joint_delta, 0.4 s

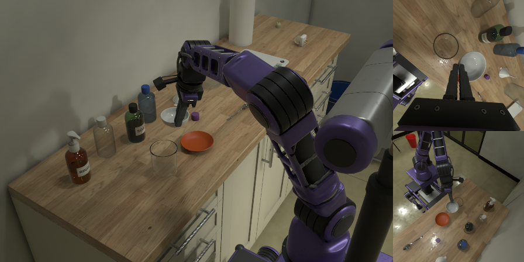R joints -66 25 -92 109 -145 -58 -86, 481 -71 164, 30 -5 -95, 70 -66 26, 3. Torso joints 66. Camera -115 718 857, 45 -67 -59, -83 -56 -1

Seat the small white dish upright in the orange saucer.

R641513589567551593459497
